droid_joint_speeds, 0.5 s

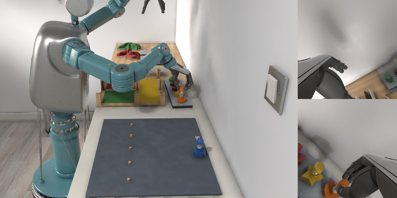R joints 86 59 -66 107 51 -78 57, 606 -312 95, 4 0 -100, 98 -19 4, 19, tips 15 30 124, 21 64 125, 4 64 125. L joints 127 12 -55 73 65 -115 51, 562 81 413, 0 0 -100, -100 0 0, 96, tips 15 12 123, 21 -106 124, 4 -106 125. Torso joints 184. Base. Camera 103 -1614 652, 23 88 -41, 97 -25 0

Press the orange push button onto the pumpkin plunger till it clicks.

[-0.01, -0.01, -0.01, -0.01, -0.01, -0.01, 0.00, 0.95, 0.000, 0.000, 0.000, 0.000, 0.000, 0.000, 0.000, 0.000, 0.000, 0.00, 0.00, 0.00, 0.00, 0.00, 0.00, 0.00, 0.00, 0.000, 0.000, 0.000, 0.000, 0.000, 0.000, 0.000, 0.000, 0.000, 0.000, 0.000, 0.000, 0.000]
